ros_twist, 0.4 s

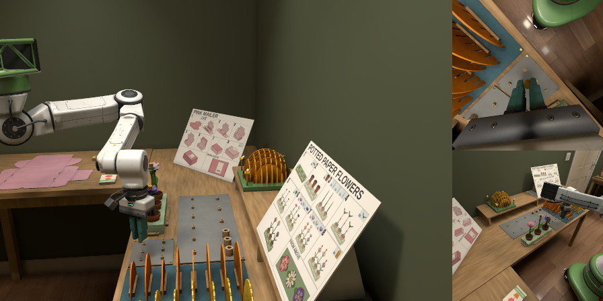R 344 -412 864, 0 -1 -100, 14 99 -1, 13. Base. Camera -579 -1016 1445, 90 32 -29, 33 -94 -1

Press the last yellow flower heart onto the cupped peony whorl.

twist: {linear: {x: 0.163, y: 0.061, z: 0.160}, angular: {x: 0.00, y: 0.00, z: 0.00}}
gripper: {position: 0.007}
cmd_vel: {linear: {x: 0.000, y: 0.000}, angular: {z: 0.000}}
